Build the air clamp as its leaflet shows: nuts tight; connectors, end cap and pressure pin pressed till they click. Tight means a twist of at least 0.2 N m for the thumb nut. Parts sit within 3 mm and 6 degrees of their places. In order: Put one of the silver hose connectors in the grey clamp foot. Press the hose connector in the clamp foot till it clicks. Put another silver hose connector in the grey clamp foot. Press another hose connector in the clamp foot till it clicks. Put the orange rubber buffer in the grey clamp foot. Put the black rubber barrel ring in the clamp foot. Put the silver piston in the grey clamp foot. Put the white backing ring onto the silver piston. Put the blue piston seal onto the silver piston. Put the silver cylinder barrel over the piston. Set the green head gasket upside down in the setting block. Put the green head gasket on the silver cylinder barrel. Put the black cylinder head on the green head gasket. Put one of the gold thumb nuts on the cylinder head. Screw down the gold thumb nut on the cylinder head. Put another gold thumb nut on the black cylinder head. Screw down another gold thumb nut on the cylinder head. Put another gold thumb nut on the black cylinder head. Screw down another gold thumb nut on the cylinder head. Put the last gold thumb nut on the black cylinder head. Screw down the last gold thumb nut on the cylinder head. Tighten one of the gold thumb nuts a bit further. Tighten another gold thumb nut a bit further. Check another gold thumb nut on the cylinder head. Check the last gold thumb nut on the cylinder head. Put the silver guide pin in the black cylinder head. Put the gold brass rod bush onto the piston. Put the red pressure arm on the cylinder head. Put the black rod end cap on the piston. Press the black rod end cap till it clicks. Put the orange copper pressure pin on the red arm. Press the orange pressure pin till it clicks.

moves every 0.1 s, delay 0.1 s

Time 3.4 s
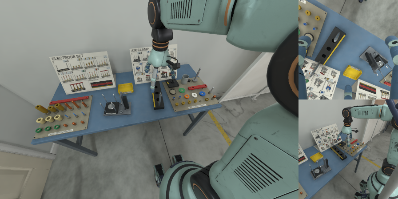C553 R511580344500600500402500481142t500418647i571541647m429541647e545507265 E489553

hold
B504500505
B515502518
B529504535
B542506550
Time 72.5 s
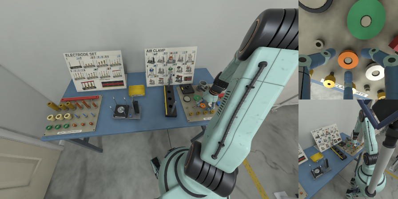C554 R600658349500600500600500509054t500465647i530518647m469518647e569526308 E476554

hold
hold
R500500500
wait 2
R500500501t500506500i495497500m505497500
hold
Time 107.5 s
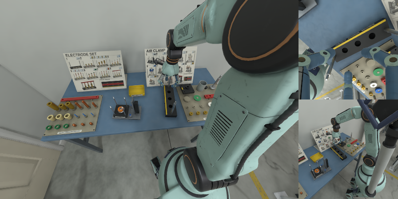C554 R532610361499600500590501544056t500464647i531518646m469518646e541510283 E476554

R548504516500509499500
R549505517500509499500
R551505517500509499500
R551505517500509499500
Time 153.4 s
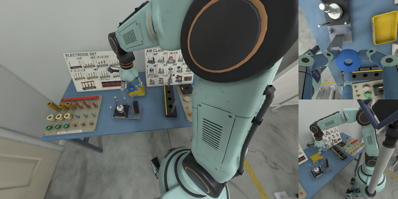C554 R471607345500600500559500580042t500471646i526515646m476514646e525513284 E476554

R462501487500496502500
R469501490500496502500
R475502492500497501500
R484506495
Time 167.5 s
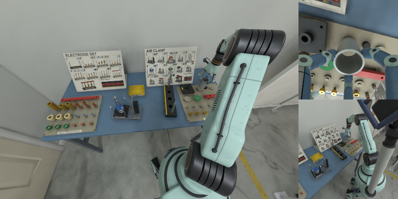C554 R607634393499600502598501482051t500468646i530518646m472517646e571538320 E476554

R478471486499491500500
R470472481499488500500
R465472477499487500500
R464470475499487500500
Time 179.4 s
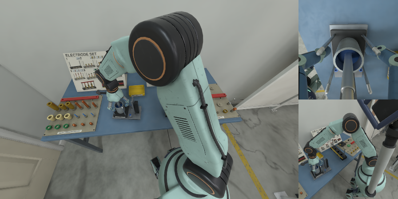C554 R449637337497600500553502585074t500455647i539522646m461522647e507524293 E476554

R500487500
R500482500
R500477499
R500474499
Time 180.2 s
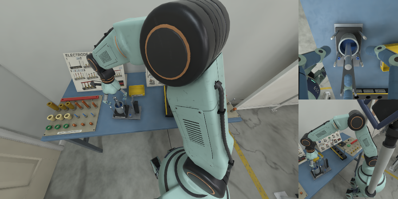C554 R449619337497600500553502585074t500455647i539522646m461522647e512519288 E476554

R500476499
R500481500
R500490501
hold
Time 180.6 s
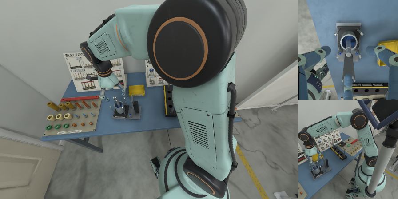C554 R449610337497600500553502585074t500455647i539522646m461522647e515517286 E476554

hold
hold
R507500502500501499500
R516500505500503499500
R526499508500506500500
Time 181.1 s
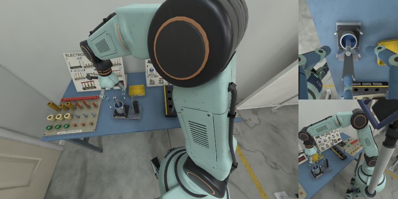C554 R451610337497600500553502585074t500455647i539522646m461522647e516517286 E476554

R534499510500507500500
R541500512500509500500
R547500513500511499500
R551499514500511499500
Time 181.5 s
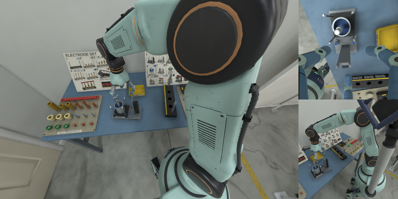C554 R467610342497600500564502577074t500455647i539522646m461522647e525513283 E476554

R552499514500511499500
R551500514500512499500
R550501514500512498500
R551500516500511498500
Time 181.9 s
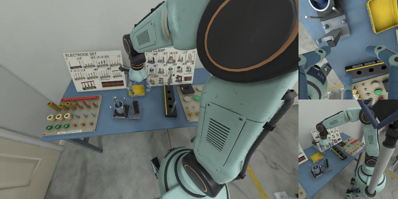C554 R487609348497600500575502566074t500455647i539522646m461522647e531511281 E476554

R551501517500511499500
R552502516500512499500
R551502514500512498500
R552501514500511498500
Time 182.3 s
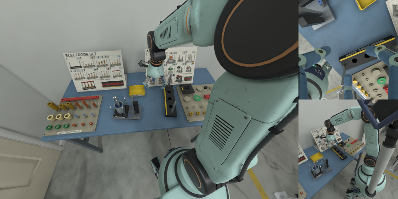C554 R510610355498600500585502552074t500455647i539522646m461522647e537510281 E476554

R551501514500511499500
R549503515500513499500
R547506514500514499500
R544511509500515499500
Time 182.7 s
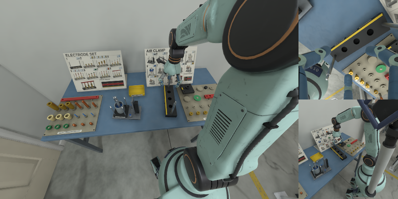C554 R532611361499600500593501536074t500455647i539522646m461522647e540510283 E476554

R542514504500517499500
R541515502501518499500
R540514502501518499500
R541513502500518499500
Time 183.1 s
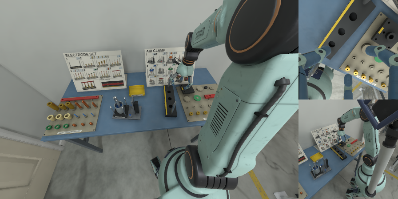C554 R551616364499600500599501511074t500455647i539522646m461522647e544512288 E476554

R543513504500517499500
R545514505501517499500
R544515505501518499500
R542515504501518499500
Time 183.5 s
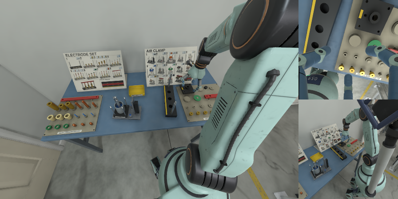C554 R570622365499600501599501484074t500455647i539522646m461522647e550514293 E476554

R539515504501517499500
R534521503500513500500
R529529502500508500500
R522534502
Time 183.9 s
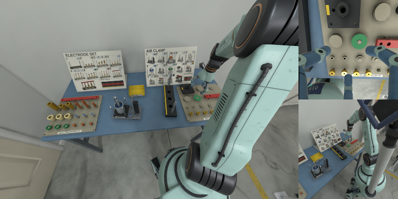C554 R587630367499600501592501460074t500455647i539522646m461522647e558519301 E476554

R514534501
R509533499
R506530499
R503527500
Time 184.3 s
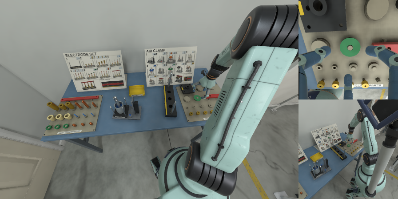C554 R595644367499600501591501458074t500455647i539522646m461522647e564525309 E476554

R501524501
R500520501
R499516501
R499512501
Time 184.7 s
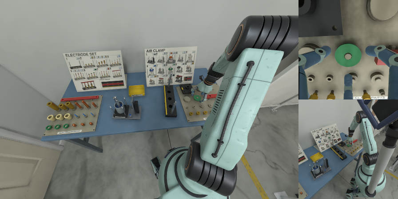C554 R596655368500600502591501458074t500455647i539522646m461522647e566530314 E476554

R500508501
R500504500
hold
hold
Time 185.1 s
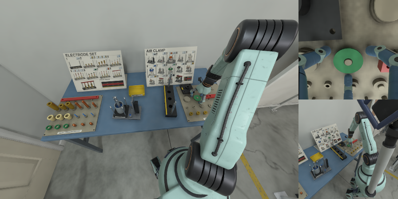C554 R595659368500600502591501458074t500455647i539522646m461522647e567532316 E476554

hold
R500501501t500505500i496498500m504497500
hold
R499501500t500505500i496498500m504498500
Rt500505500i496498500m504498500
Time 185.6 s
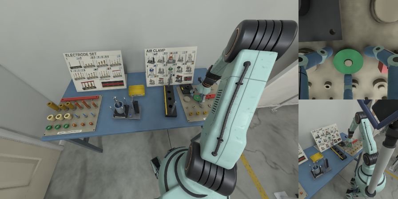C554 R595659368500600502591501458066t500459647i536521646m464520647e567532316 E476554

Rt500505500i496498500m504498500
Rt500505500i496498500m504498500
Rt500506500i496498500m504498500
Rt500505500i496498500m504498500
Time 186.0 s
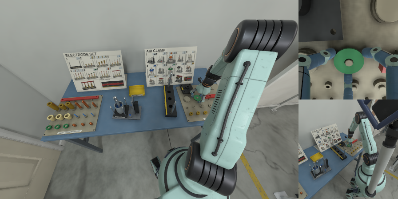C554 R595660368500600502591501458056t500465647i532519646m468518647e567532316 E476554

Rt500502499i498498499m503498499
Rt500505498i493496498m507496498
Rt500508497i489493497m511493496
Rt500509497m511493496
Ri489494497
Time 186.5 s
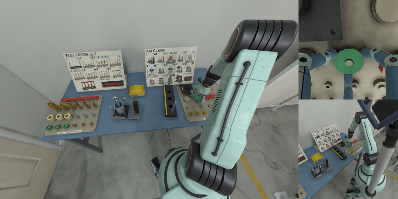C554 R595660368500600502591501458053t500467646i531518646m470518646e567532316 E476554

Rm511494497
hold
R500499500t500508498
R500498500
R500496500
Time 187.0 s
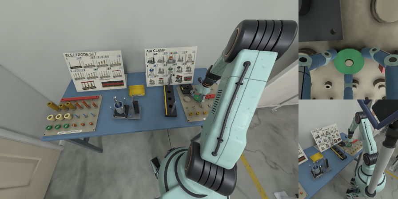C554 R595659368500600502591501458052t500467646i531517646m470518646e567532316 E476554

R500494500
R500490499
R501486499
R501479500i488495497
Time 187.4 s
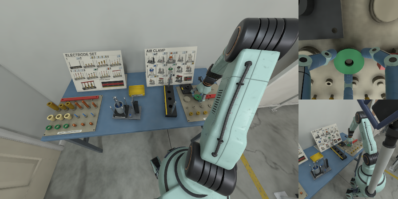C554 R595657368500600502591501458053t500467646i531517646m470518646e566531315 E476554

R499473500
R494468499500498500500
R486465498499495500500
R476466498499492500500
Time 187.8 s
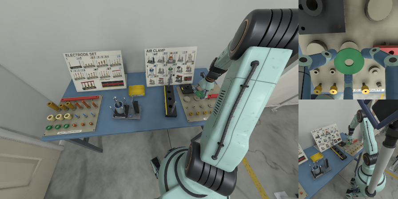C554 R594645368500600502591501459052t500467646i531518646m470518646e563525309 E476554

R468467498499489500500
R463467497499487500500
R460467496499486500500
R460468495499487500500
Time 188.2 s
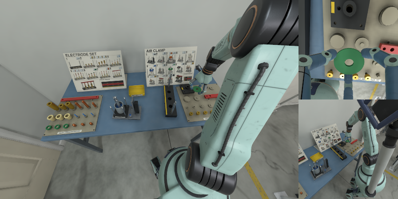C554 R581630367500600501597500474052t500467646i531518646m470517646e555518299 E476554

R460469495499487500500
R461471495499487501500
R461474496499486501500
R457481496499486501500
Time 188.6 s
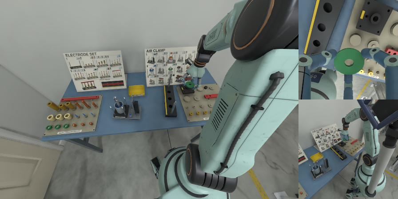C554 R564617364501600500600499494052t500467646i531518646m470517646e547512289 E476554

R453488494499486501500
R451493493499485501500
R449494493500485501500
R450495494500485501500
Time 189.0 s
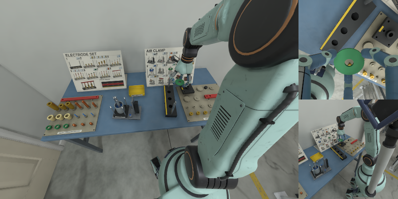C554 R543610361501600500599500516052t500467646i530518646m470517646e542510283 E476554

R451496494500485501500
R451497495500486501500
R450497495500486501500
R452496493500486501500
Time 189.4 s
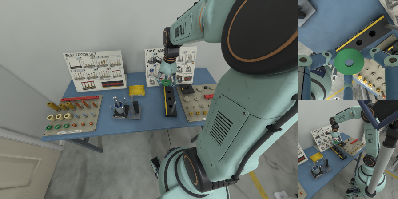C554 R519608358501600500591499540052t500467646i530518646m470517646e537510282 E476554

R454494491500487501500
R454496488499488501500t500508498i491494497m509495497
R454499486499488501500t500506499i495496499m506496499
R454501485500489502500t500499502i502500503m498501503
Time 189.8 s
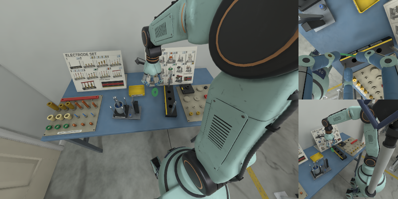C554 R501606354501600500583500556031t500476644i520513643m480512643e534510282 E476554

R454501485500489502500t500499503i502501504m498501504
R454500485500489501500t500500502i501500503m499501503
R454501485500489501500t500503501i497498501m502499501
R453501485500490502500t500504500i496497500m504498500
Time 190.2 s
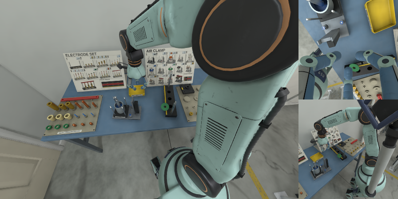C554 R481606348500600500572500569031t500477646i521512647m480512646e529512283 E476554

R453499486500490502500t500505500i495497500m504497500
R457499487500490501500t500505500i495497500m504497500
R462501488500491501500t500505500i495497500m504497500
R469502489500492501500t500505500i495497500m505498500
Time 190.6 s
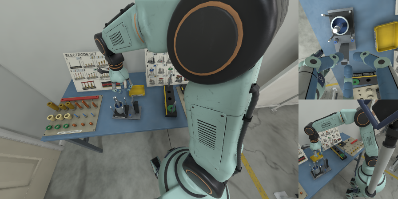C554 R461606341499600500561501580020t500482646i516509647m484509647e521515285 E476554

R475504489500494501500t500505500i495497500m505498500
R484508492500496501500t500505500i495497500m505497500
R493511496t500505500i495497500m505497500
R498512499t500505500i494497500m505497500
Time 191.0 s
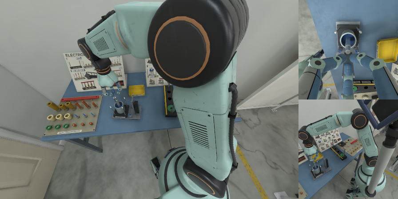C554 R449609337498600500552501585005t500489647i509505647m490506647e515517286 E476554

R500511499t500505500i495497499m505497499
R500509500t500502499m503498498
R500508500t500506497i492495495m508495496
R500508500t500509495i487493492m512493493
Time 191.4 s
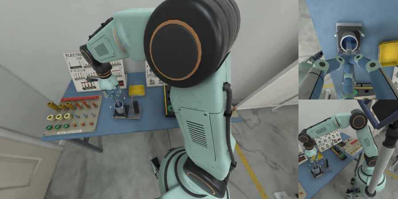C554 R449613336498600500552501585000t500492647i507504648m493504647e514518287 E476554

R500508499i487493492
R500511499t500510495i486493492m513493492
R500514499
R500517499
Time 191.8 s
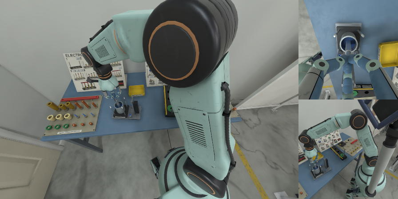C554 R449614337497600501553501585000t500493647i507502647m493503647e513518287 E476554

R499520499
R499522499
R499523499498500499500
Rt500506497i490496495m509496496
